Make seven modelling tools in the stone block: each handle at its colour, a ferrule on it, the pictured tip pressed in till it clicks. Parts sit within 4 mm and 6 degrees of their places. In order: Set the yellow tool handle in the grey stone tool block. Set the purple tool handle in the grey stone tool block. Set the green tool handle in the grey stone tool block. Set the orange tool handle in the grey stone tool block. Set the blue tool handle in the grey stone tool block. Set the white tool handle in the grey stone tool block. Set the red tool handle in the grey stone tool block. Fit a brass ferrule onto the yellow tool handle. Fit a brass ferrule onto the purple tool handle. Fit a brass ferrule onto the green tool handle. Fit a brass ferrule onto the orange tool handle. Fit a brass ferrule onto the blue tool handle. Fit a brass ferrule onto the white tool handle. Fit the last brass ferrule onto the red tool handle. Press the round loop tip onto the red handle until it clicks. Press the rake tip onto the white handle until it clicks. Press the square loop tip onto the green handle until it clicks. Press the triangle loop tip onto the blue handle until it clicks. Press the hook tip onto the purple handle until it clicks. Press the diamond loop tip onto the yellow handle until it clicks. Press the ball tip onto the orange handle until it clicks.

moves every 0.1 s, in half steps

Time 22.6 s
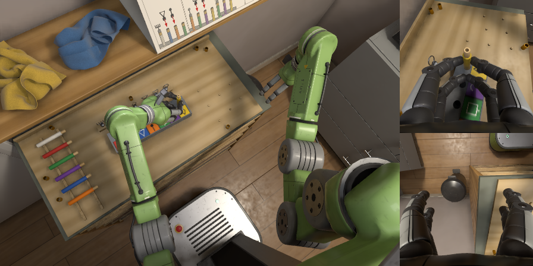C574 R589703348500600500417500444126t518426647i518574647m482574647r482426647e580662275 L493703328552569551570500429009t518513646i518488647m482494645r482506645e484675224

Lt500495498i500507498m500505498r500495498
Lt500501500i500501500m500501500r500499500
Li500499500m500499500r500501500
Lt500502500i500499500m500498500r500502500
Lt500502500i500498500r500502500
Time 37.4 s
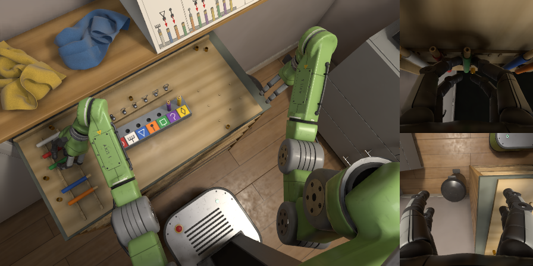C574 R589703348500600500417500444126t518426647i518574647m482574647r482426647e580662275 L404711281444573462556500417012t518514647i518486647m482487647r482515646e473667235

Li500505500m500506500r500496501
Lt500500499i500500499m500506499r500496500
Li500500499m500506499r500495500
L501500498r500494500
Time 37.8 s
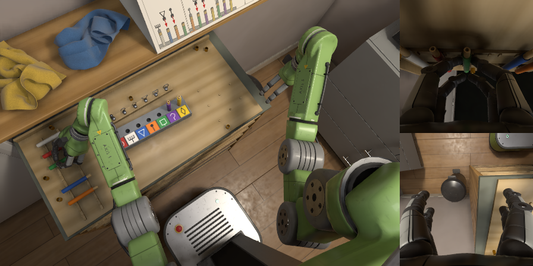C574 R589703348500600500417500444126t518426647i518574647m482574647r482426647e580662275 L404711281443573462556500417012t518514647i518486647m482493646r482511647e473667235

Lm500503500r500495500
Li500502500m500501500r500499500
Lt500496499i500507498m500506498r500495497
Lt500492497i500512495m500511494r500490494
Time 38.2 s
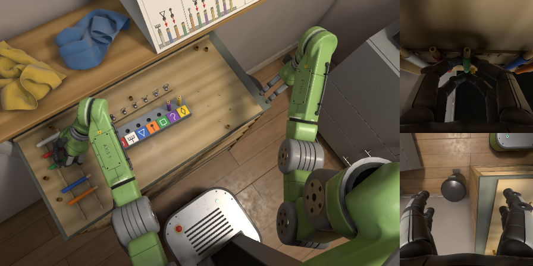C574 R589703348500600500417500444126t518426647i518574647m482574647r482426647e580662275 L405711281443573462556500417011t518514646i518487647m482495647r482508647e473667235

Lt500491496i500513494m500513493r500487493
hold
Lt500491496
Lt500491497i500512495
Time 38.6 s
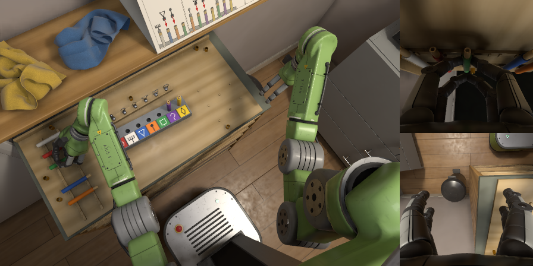C574 R589703348500600500417500444126t518426647i518574647m482574647r482426647e580662275 L404711281443573462556500417009t518513646i518488646m482496646r482507646e473667235

hold
L501496498
L501484498
L503470497503500499500
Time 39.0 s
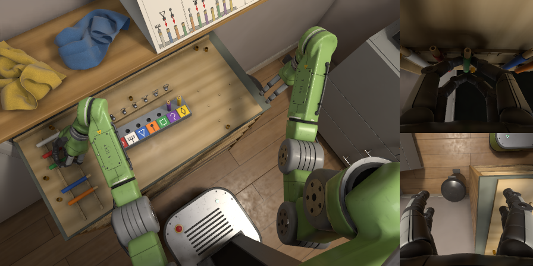C574 R589703348500600500417500444126t518426647i518574647m482574647r482426647e580662275 L405710281443573462556500417009t518513646i518488646m482496646r482507646e473667235

L527466495512502496500
L556468490524504491500
L586472489537506485500
L603474495544506477500
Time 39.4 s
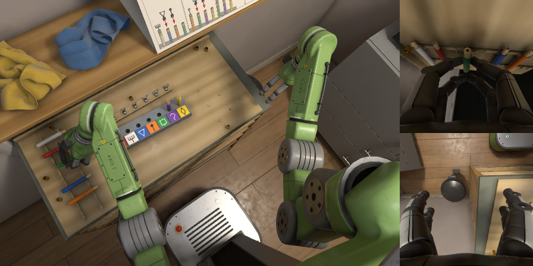C574 R589703348500600500417500444126t518426647i518574647m482574647r482426647e580662275 L415704280447582477554511416009t518513646i518488646m482496646r482507646e479668225

L606468507545502467500
L597462519543500460500
L589458531538500456500e505478479
L582460539535498453500e496486494
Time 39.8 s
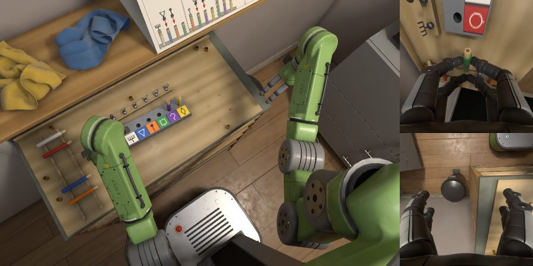C574 R589703348500600500417500444126t518426647i518574647m482574647r482426647e580662275 L437697285470595506556523421009t518513646i518488646m482496646r482507646e484665215

L578462544534498450500e492488499
L577468546534498450500e491494501
L579478548532498450500e492502499
Re500500500 L575488551531498447500e491510501
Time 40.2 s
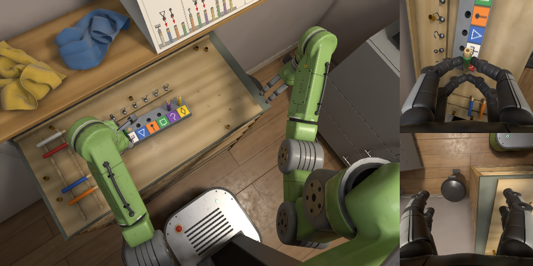C574 R589703348500600500417500444126t518426647i518574647m482574647r482426647e580662275 L455690295503596529565520427009t518513646i518488646m482496646r482507646e483664215

L574496555529500446500
L573504559529500446500
L566512565526500448500
L558518566523502453500
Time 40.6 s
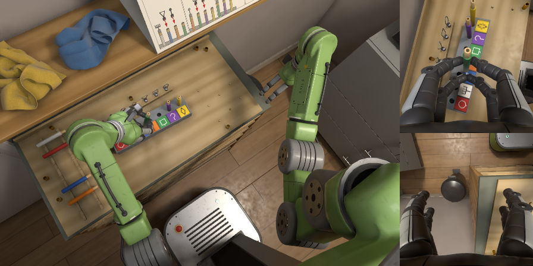C574 R589703348500600500417500444126t518426647i518574647m482574647r482426647e580662275 L471691309536581546570508430009t518513646i518488646m482496646r482507646e481668216

L540516556517502463500
L522514539510502476500
L508508520
L502502505501500496500
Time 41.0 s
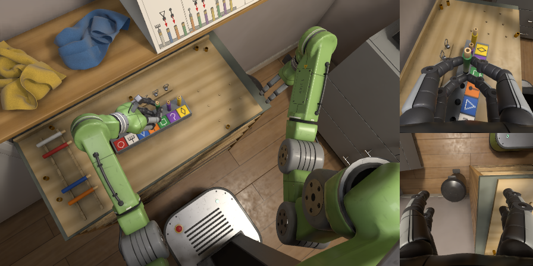C574 R588703348500600500417500444126t518426647i518574647m482574647r482426647e580662275 L477693318551570550570500429009t518513646i518488646m482496646r482507646e479669220

hold
hold
L497502497501500498500
L496506494501500496500
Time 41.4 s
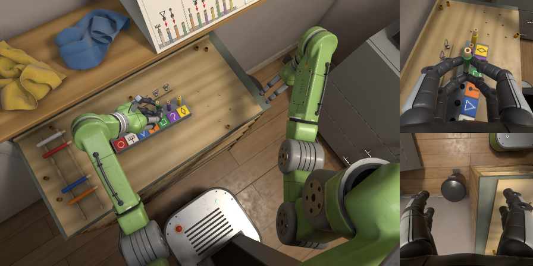C574 R589703348500600500417500444126t518426647i518574647m482574647r482426647e580662275 L477694318551569550570500429009t518513646i518488646m482496646r482507646e479669220

L496510494
L498514495
L499512497
L501512498
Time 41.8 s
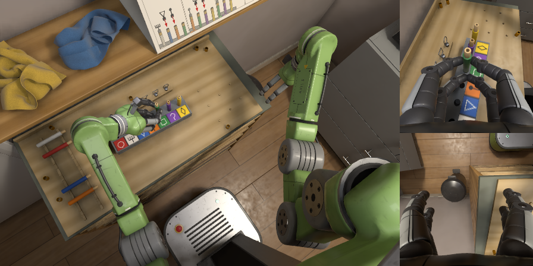C574 R589703348500600500417500444126t518426647i518574647m482574647r482426647e580662275 L477696317552569551570499429009t518513646i518488646m482496646r482507646e479671219

L501516498
L501520498
L499522497
L499522497
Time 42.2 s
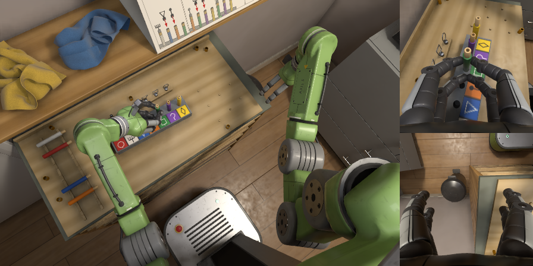C574 R589703348500600500417500444126t518426647i518574647m482574647r482426647e580662275 L477700318552569551570499429009t518513646i518488646m482496646r482507646e479672219

L499518497
L501510498
hold
hold
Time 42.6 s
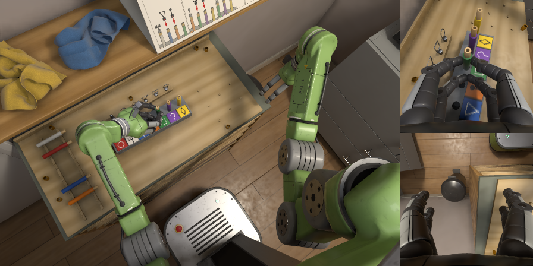C574 R589703348500600500417500444126t518426647i518574647m482574647r482426647e580662275 L477703318552569551570499429009t518513646i518488646m482496646r482507646e479673218

hold
Lt500495498i500506498m500506497r500494497
Lt501500500i500501500m500501500r500499500
Lt500501500i500499500m500499500r500501500
Lt500502500i500499500m500498500r500501500
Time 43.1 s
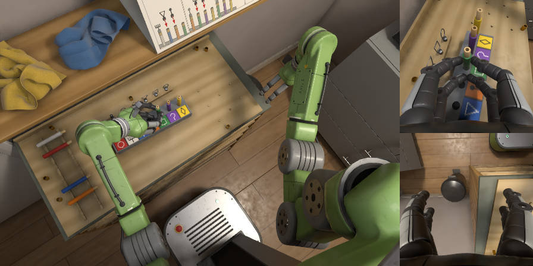C574 R589703348500600500417500444126t518426647i518574647m482574647r482426647e580662275 L477703318552569551570499429012t519514647i518486647m482495646r482509646e479673218

Lt500502500i500498500m500498500r500502500
Lt500503500i500497500m500497500r500503500
Lm500496500r500504500
Lt500501500m500491500r500506500
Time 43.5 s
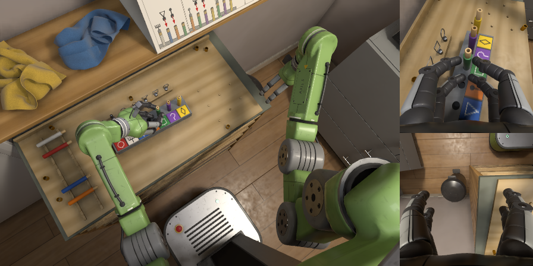C574 R589703348500600500417500444126t518426647i518574647m482574647r482426647e580662275 L477703318552569551570499429018t519517647i518484647m482491646r482512646e479673218

hold
hold
L494494492r500502500
L485488482499500502500m500498500
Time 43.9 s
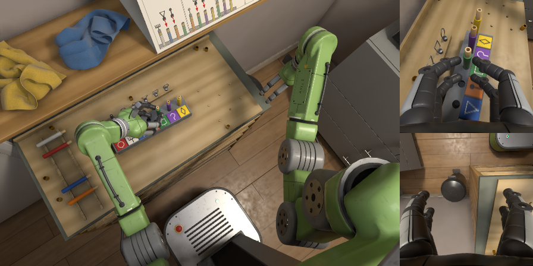C574 R589703348500600500417500444126t518426647i518574647m482574647r482426647e580662275 L476703317552569551570499429018t519517647i518483647m482484646r482516646e479673218

L469482466495500509500
L456482445487500519500
L444484430481500530500
L436490421476500540500
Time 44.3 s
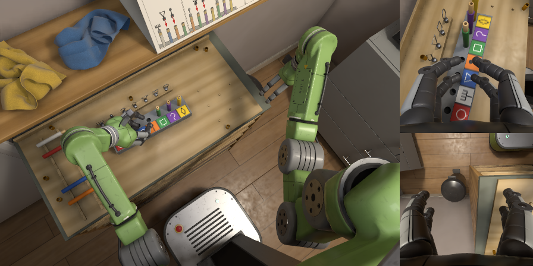C574 R589703348500600500417500444126t518426647i518574647m482574647r482426647e580662275 L466700305540581544570504429018t519517647i518483647m482483646r482517646e479670215

L434496422472502545500
L434502427469502547500
L434508433465502545500
L435512437464502545500
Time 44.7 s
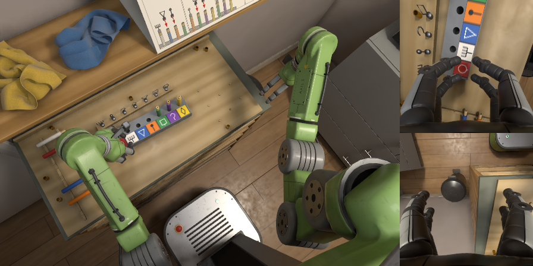C574 R589703348500600500417500444126t518426647i518574647m482574647r482426647e580662275 L451701290511596524567511426018t519517647i518483647m482483646r482517646e481667212

L435514442464502545500
L437516443464504545500
L442514440462504542500
L447512438460504541500
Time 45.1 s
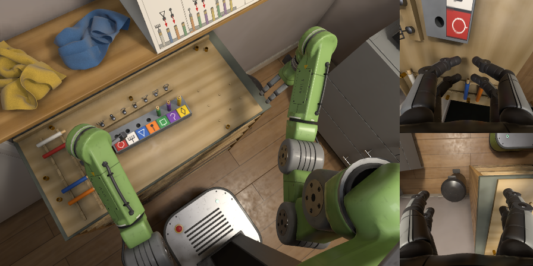C574 R589703348500600500417500444126t518426647i518574647m482574647r482426647e580662275 L437704277481598499562511422018t519517647i518483647m482483646r482517646e482667213

L451508434460504541500
L456506430460504541500
L462502426461502539500
L467498425462502536500
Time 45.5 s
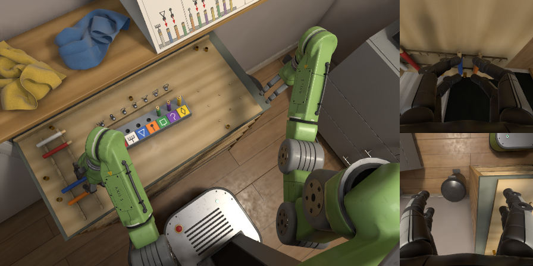C574 R589703348500600500417500444126t518426647i518574647m482574647r482426647e580662275 L427705262455585474558506418018t519517647i518483647m482483646r482517646e485672211

L474500434467502529500
L483508450474502521500
L490512469485500514500
L496506486493500508500
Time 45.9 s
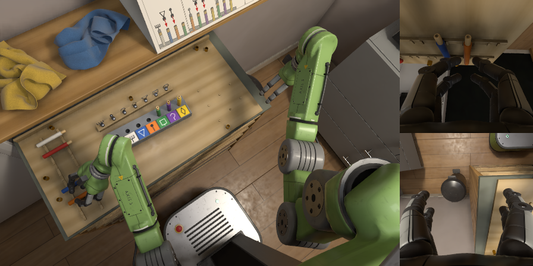C574 R589703348500600500417500444126t518426647i518574647m482574647r482426647e580662275 L424706253444574462557500418018t519517647i518483647m482483646r482517646e487677207

hold
hold
L499500497
hold
hold
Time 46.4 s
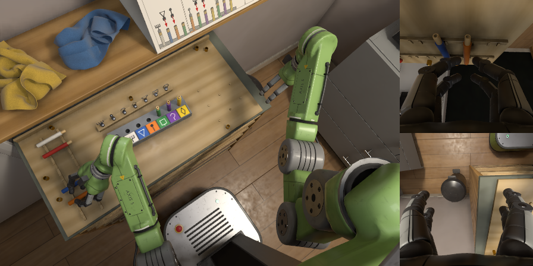C574 R589703348500600500417500444126t518426647i518574647m482574647r482426647e580662275 L423706253443573462556500417018t519517647i518483647m482483646r482517646e487677207

L501510498
L501522498
L501526498
L501522498
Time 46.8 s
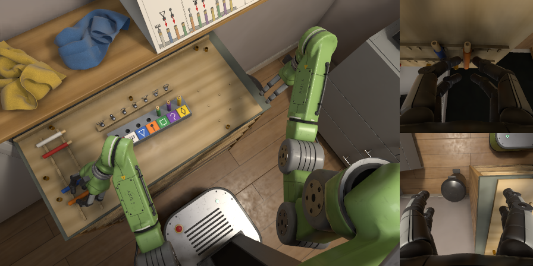C574 R589703348500600500417500444126t518426647i518574647m482574647r482426647e580662275 L423709253443573461556500417018t519517647i518483647m482483646r482517646e487678207

L501514498
hold
hold
hold
Lt500495500i500505500m500504500r500496500
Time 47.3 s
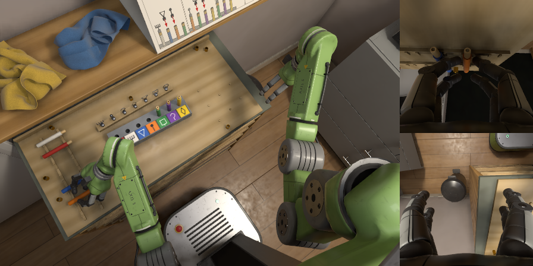C574 R589703348500600500417500444126t518426647i518574647m482574647r482426647e580662275 L424711253443573462556500417018t519517647i518483647m482483646r482517646e488679207

hold
Lt500495500i500505500r500496500
Lt500499500m500504500r500496500
Li500500499m500504500r500496500
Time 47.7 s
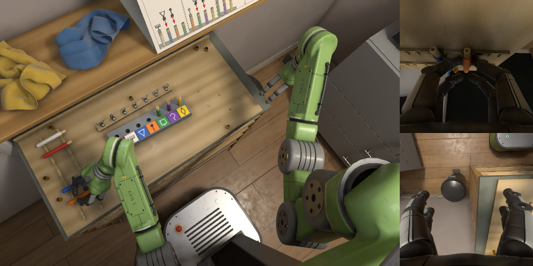C574 R589703348500600500417500444126t518426647i518574647m482574647r482426647e580662275 L424711253443573462556500417011t519514647i518486647m482488646r482512646e488679207

Lt500500499m500504500r500496500
Lm500504500r500495500
Lm500504500r500495500
Lm500504500r500495500
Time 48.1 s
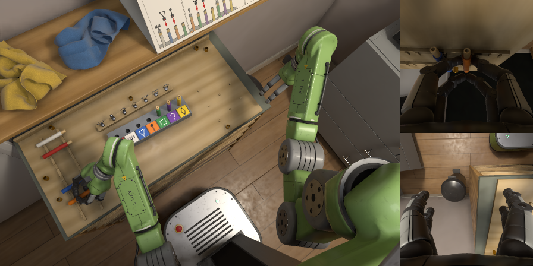C574 R589703348500600500417500444126t518426647i518574647m482574647r482426647e580662275 L424711253443573462556500417012t519514647i518486646m482492646r482507647e488679207

Lm500501500r500499500
Lt500496498i500506498m500505497r500495497
Lt500492497i500511496m500510495r500490495
Lt500491497i500513495m500512494r500488494
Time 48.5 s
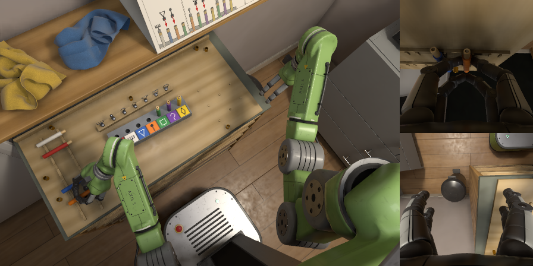C574 R589703348500600500417500444126t518426647i518574647m482574647r482426647e580662275 L424711253443573462556500417009t519513646i518487646m482493646r482505646e488679207

hold
Lr500488494
hold
L501492498
L501478498
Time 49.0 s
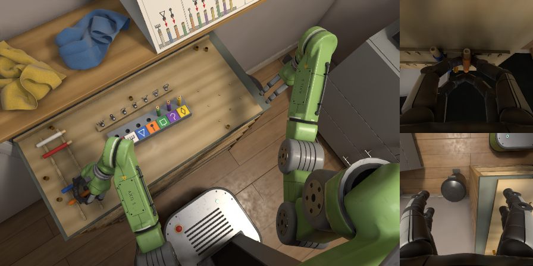C574 R589703348500600500417500444126t518426647i518574647m482574647r482426647e580662275 L424711253443573462556500417009t519512646i518487646m482494646r482505646e488679207

L503466510503502497500
L507460530511502493500
L515460556519500488500
L526464583531500479500e483468545
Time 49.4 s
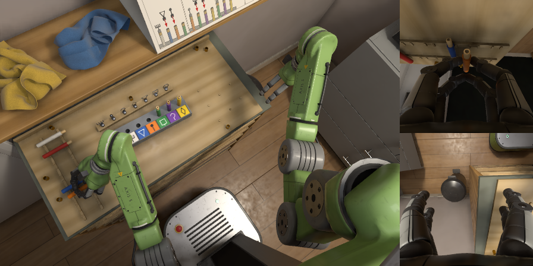C574 R589703348500600500417500444126t518426647i518574647m482574647r482426647e580662275 L425703260447578468556504417009t519512646i518487646m482494646r482505646e486674211

L535472588539500471500
L542482576541500466500
L546490552541498461500
L551494530538498456500
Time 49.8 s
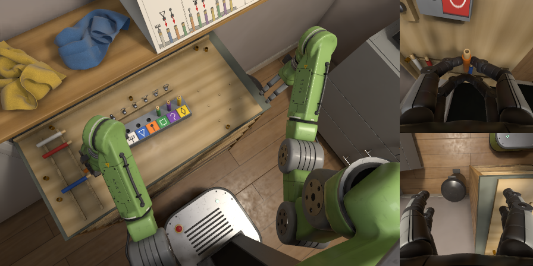C574 R589703348500600500417500444126t518426647i518574647m482574647r482426647e580662275 L435700277467594492558513420009t519512646i518487646m482494646r482505646e484668215

L556496515533498452500
L558494509530496451500
L560490510528496450500
L562484515526496448500
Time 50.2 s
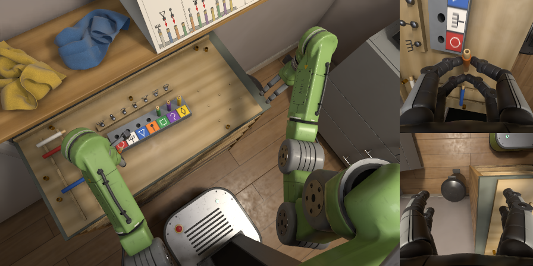C574 R589703348500600500417500444126t518426647i518574647m482574647r482426647e580662275 L448698281500599513564510424009t519512646i518487646m482494646r482505646e483663210

L562476528526496448500
L560470542530496451500
L554472563533496454500
L550482583534496457500
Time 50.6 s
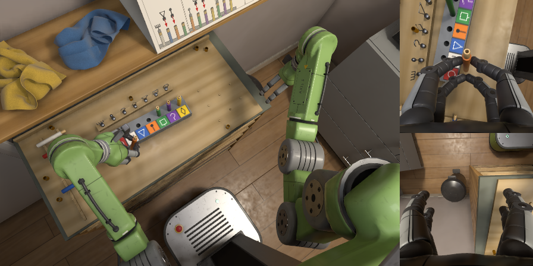C574 R589703348500600500417500444126t518426647i518574647m482574647r482426647e580662275 L462693291533589533568502427009t519512646i518487646m482494646r482505646e481662209

L538494591532496462500
L526504589527496469500
L516510571522496480500
L507512547512498489500
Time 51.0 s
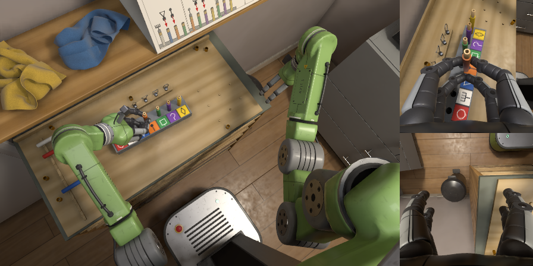C574 R588703348500600500417500444126t518426647i518574647m482574647r482426647e580662275 L468692309550572548570499428009t519512646i518487646m482494646r482505646e478665216

L502508524506498494500
L499502508
hold
L499498497502500501500
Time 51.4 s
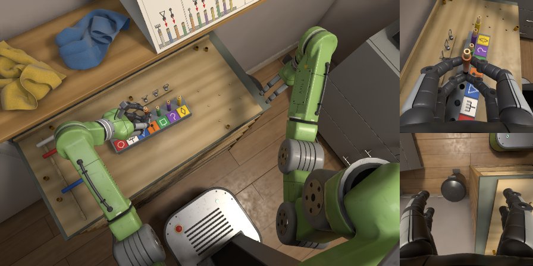C574 R589703348500600500417500444126t518426647i518574647m482574647r482426647e580662275 L469693313552569550570499429009t519512646i518487646m482494646r482505646e477666218

hold
hold
L497500497
L496502494499500502500
L498508495
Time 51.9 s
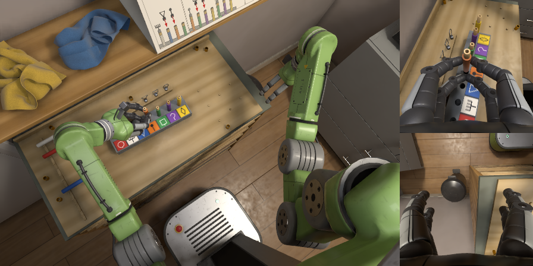C574 R589703348500600500417500444126t518426647i518574647m482574647r482426647e580662275 L468694313551570550570500428009t519512646i518487646m482494646r482505646e477666217

L499512496
L501512498
L499512497
L501516498
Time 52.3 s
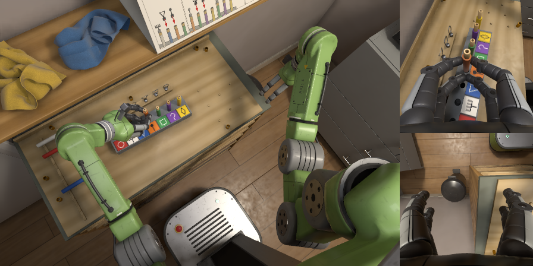C574 R589703348500600500417500444126t518426647i518574647m482574647r482426647e580662275 L468696312551570550570500428009t519512646i518487646m482494646r482505646e477667217

L501522496
L501524498
L499522497
L499516497
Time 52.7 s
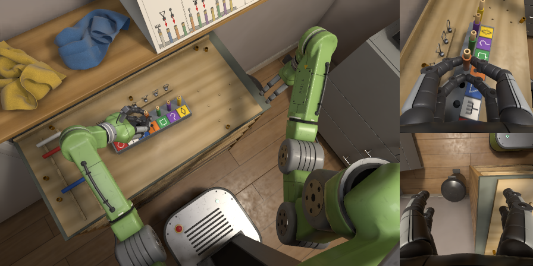C574 R589703348500600500417500444126t518426647i518574647m482574647r482426647e580662275 L468701312551570550570500428009t519512646i518487646m482494646r482505646e477669217

L499508497
hold
L501500496
hold
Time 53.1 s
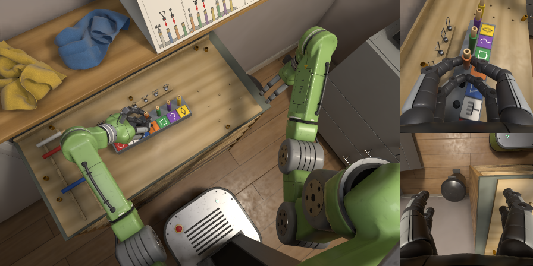C574 R589703348500600500417500444126t518426647i518574647m482574647r482426647e580662275 L468703312551570550570500428009t519512646i518487646m482494646r482505646e477669217

hold
Lt500494497i500509496m500509496r500491496
Lt500498499i500503499m500503499r500497499
Lt500501500i500499500m500499500r500501500
Lt500501500i500499500m500499500r500501500
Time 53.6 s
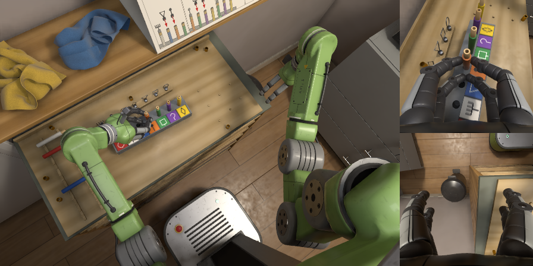C574 R589703348500600500417500444126t518426647i518574647m482574647r482426647e580662275 L468703312551570550570500428012t519514646i518486646m482492646r482506646e477670216

Lt500502500i500498500m500498500r500502500
Lt500502500i500498500m500498500r500502500
Lt500503500i500497500m500497500r500503500
Lt500502500i500498500m500494500r500507500
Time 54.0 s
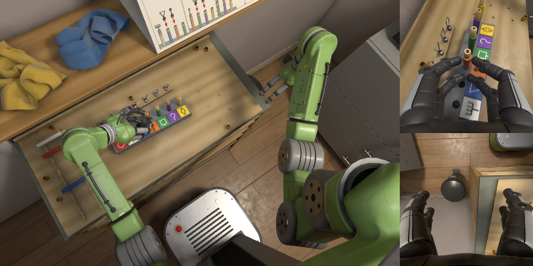C574 R589703348500600500417500444126t518426647i518574647m482574647r482426647e580662275 L468703312551570550570500428017t519517646i518483646m482490646r482509646e477669216

Li500499500m500494500r500508500
Lm500495500
L499498497
L489496488
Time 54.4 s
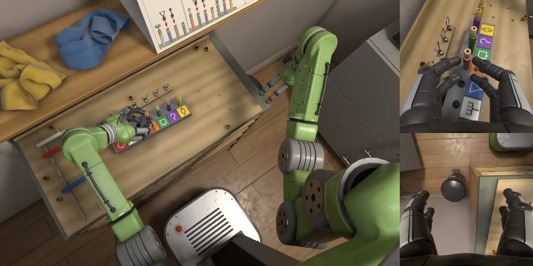C574 R589703348500600500417500444126t518426647i518574647m482574647r482426647e580662275 L468703312551570550570500428018t519517646i518483646m482484646r482516646e477669216

L479492476499500504500
L466488457491500514500
L456484438485500525500
L450486430478500535500
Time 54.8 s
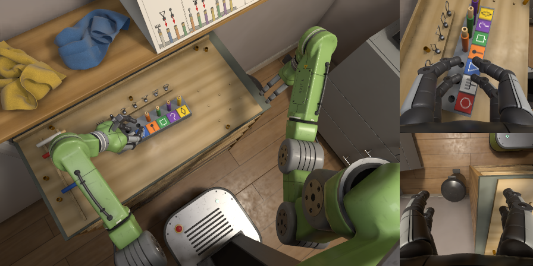C574 R588703348500600500417500444126t518426647i518574647m482574647r482426647e580662275 L460701302542579545570504429018t519517646i518483646m482484646r482516646e478668213

Re499498502 L449490427473500542500e508494490
L449496432470502545500e508498494
L449504438467502546500e509496499
L447510444465502545500e509494505
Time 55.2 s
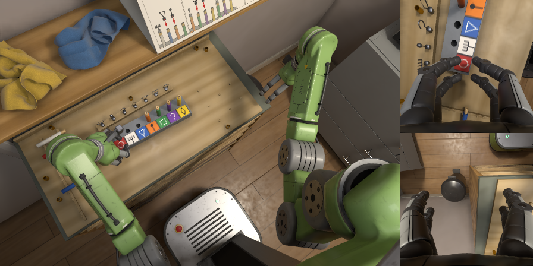C574 R589703348500600500417500444126t518426647i518574647m482574647r482426647e580662275 L448701288514596526567510427018t519517646i518483646m482484646r482516646e480666211

Re500498500 L448514448464502543500e507502511
L449516453462502542500e506502513
L449516457462504542500
L449512457460504541500
